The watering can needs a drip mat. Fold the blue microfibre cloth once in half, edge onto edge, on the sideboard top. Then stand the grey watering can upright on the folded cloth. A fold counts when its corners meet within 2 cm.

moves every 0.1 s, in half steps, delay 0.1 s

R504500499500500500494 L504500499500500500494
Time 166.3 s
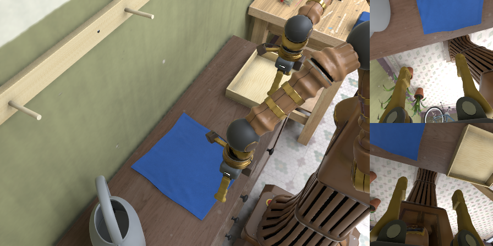C553 R583702442500600500553500585100e639630490 L537706357500600501554499584100e599606375

R485504500501500504500 L488502510503500503500
R458512507506498511484 L463510529507502510486
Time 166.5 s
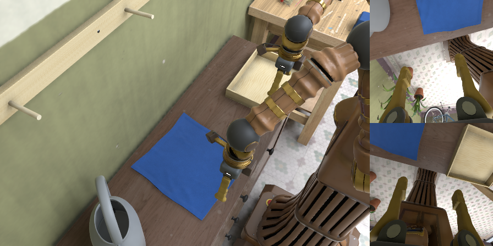C553 R583702442500600500553500585095e640630490 L537706357500600501554499584094e599606375

R429522514510496518500 L434518550512502517500
R405530519514494523490 L412524568514502523490
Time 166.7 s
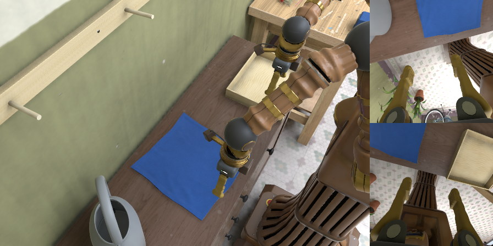C553 R579704443497600502553500585084e638630490 L533707360497600503554499584084e598607374

R392534524515494527500 L403526577516504524500e423542510
R386536524515494529491 L398528583519504527491e419546509
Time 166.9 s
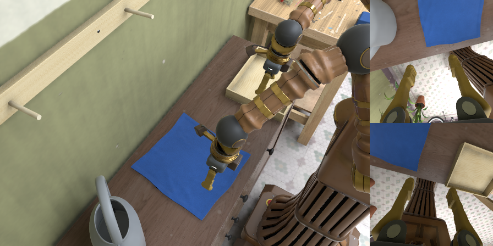C553 R570707444490599506551500586074e635632488 L525710366491599507555499584074e594608374

R384536526516494531500 L396528583519504527500
R384536524516494531490 L396528583519502527490
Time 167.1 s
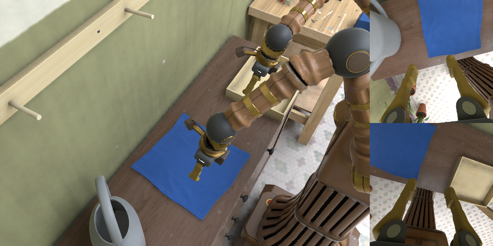C553 R560710447483598510550500587065e632634485 L517712373484598512556499583066e590610373

R384534524516494531500 L396528583519502527500
R386534524516492531490 L396528583520504529491
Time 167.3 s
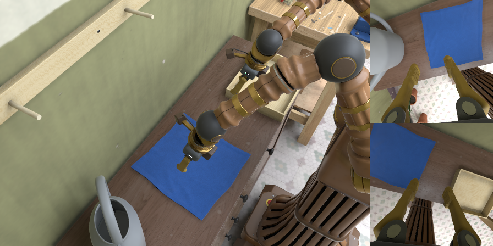C553 R550713449474596514549501587055e628637482 L507715380477596517557499582056e584612373

R386534524516492531500 L396528581520504529500
R386534525516492531490 L396526581520504529489e414582506
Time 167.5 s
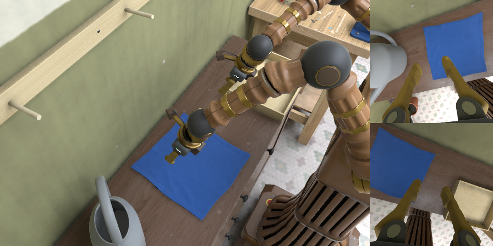C553 R540716451466592517547501588046e624641479 L498718388470593523558499581047e579616371

R387530527517494533500 L396524581520502529500
R388526531517494533500 L396522581520502531500
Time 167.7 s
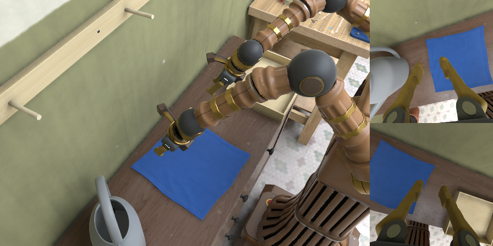C553 R530719453458589521545500589036e620645476 L489720395463589528559499581036e573620370

R396518535515494527500 L401516573519502526500
R409510537 L411508564
